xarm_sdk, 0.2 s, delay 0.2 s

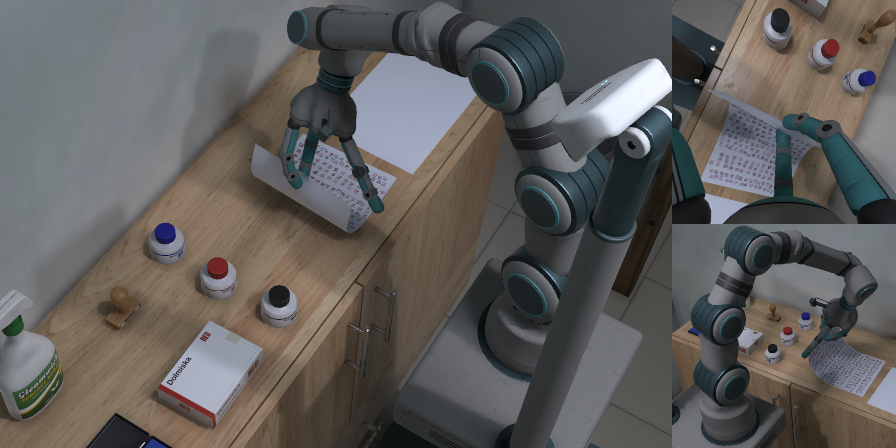R 494 -54 928, 2 46 -89, 100 -4 0, 92, tips 0 -147 151, 8 4 178, -10 5 179. Camera -168 1001 2431, 30 -53 -79, -85 -53 4
arm.set_servo_cartesian([493.9, -53.9, 928.1, -179.9, -27.4, 87.6])
arm.set_gripper_position(424)
arm.move_thumb(0.0, -147.4, 150.6)
arm.move_index(8.4, 3.7, 178.2)
arm.move_middle(-9.9, 4.6, 178.5)

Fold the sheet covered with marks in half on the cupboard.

arm.set_servo_cartesian([493.0, -100.4, 933.3, -179.8, -52.4, 87.8])
arm.set_gripper_position(409)
arm.move_thumb(0.0, -147.9, 148.9)
arm.move_index(6.6, 3.6, 177.5)
arm.move_middle(-6.9, 3.8, 177.1)
